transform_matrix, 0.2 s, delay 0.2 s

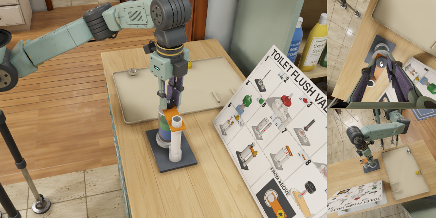R 693 -315 1029, 0 0 -100, 87 49 0, 27. Base. Camera 513 -931 1565, 19 72 -66, 97 -25 1
matrix: -0.485 0.874 -0.001 0.693 0.874 0.485 -0.003 -0.315 -0.002 -0.003 -1.000 1.029; gripper: 0.027
base: 0.000 0.000 0.000

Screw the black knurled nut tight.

matrix: -0.710 0.704 -0.001 0.693 0.704 0.710 -0.003 -0.316 -0.002 -0.003 -1.000 1.029; gripper: 0.042
